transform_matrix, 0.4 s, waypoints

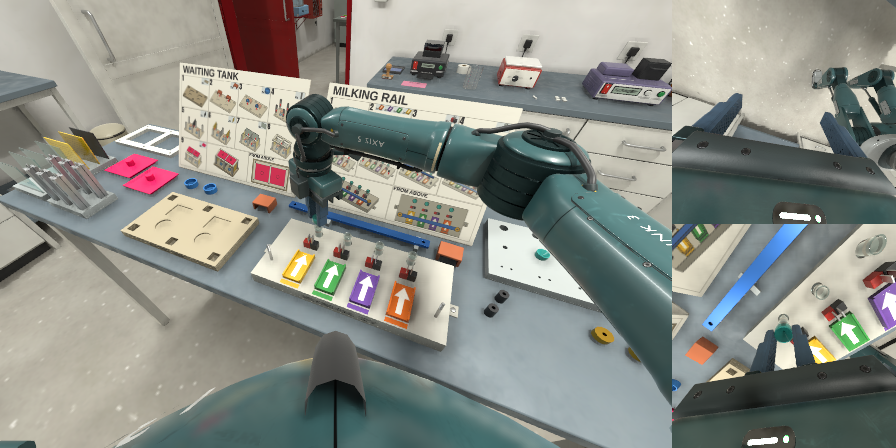R 513 39 90, 0 0 -100, -79 -62 0, 23. L 217 472 206, 0 0 -100, -19 -98 0, 110. Base. Head 0 45. Camera 110 0 473, 70 0 -71, 0 -100 0
right matrix: 0.618 -0.786 -0.001 0.513 -0.786 -0.618 0.004 0.039 -0.003 -0.002 -1.000 0.090; gripper: 0.023
left matrix: 0.981 -0.192 -0.004 0.217 -0.192 -0.981 0.003 0.472 -0.004 -0.002 -1.000 0.206; gripper: 0.110
base: 0.000 0.000 0.000
head: -0.002 0.791

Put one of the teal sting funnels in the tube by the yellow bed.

right matrix: 0.619 -0.786 -0.001 0.515 -0.786 -0.619 0.004 0.040 -0.003 -0.002 -1.000 0.080; gripper: 0.017
left matrix: 0.981 -0.192 -0.004 0.217 -0.192 -0.981 0.003 0.471 -0.004 -0.002 -1.000 0.206
